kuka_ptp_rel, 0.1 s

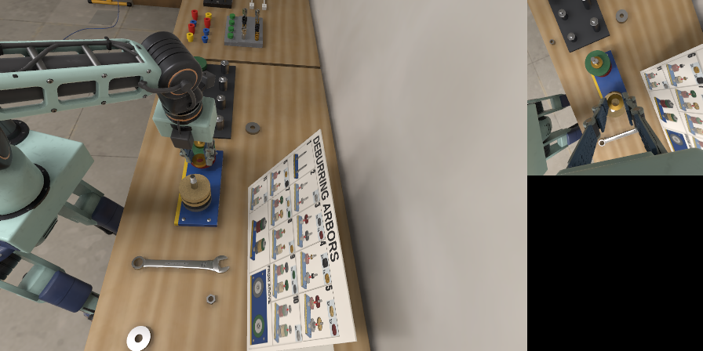R joints 52 39 91 113 -33 64 -47, 411 159 211, -2 20 -98, 99 12 0, 32. Torso joints 330. Base. Camera 600 -221 758, -6 56 -83, 97 23 9

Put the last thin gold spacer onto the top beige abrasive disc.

PTP_REL {A1 2.36, A2 0.05, A3 1.18, A4 1.22, A5 0.03, A6 -0.14, A7 -0.72}
GRIP(22.0)
